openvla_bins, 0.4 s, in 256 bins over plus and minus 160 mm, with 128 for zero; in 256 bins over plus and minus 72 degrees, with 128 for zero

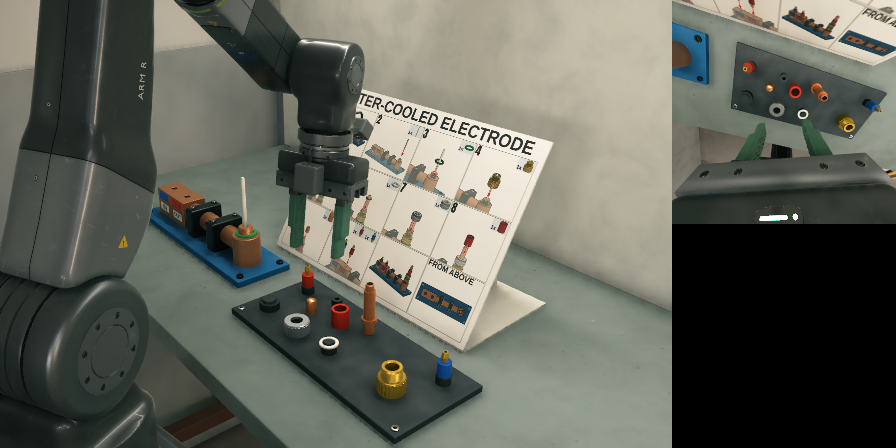R -25 25 925, -8 95 31, 87 22 -44, 52. Base. Camera 555, 0 -91 -42

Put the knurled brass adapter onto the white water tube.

168 171 81 135 118 119 120 128 128 128
